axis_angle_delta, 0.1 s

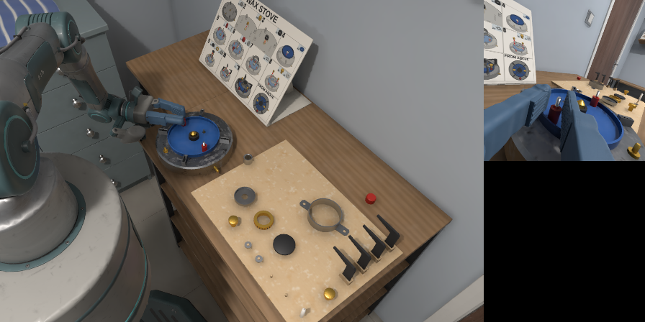R 490 252 79, 57 -82 0, -82 -57 0, 21. Camera 70 -460 893, 43 45 -78, 72 -69 -1

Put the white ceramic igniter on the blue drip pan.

position: -0.1 -0.1 0.0; rotation: 0.78 -0.62 -0.08 0.1
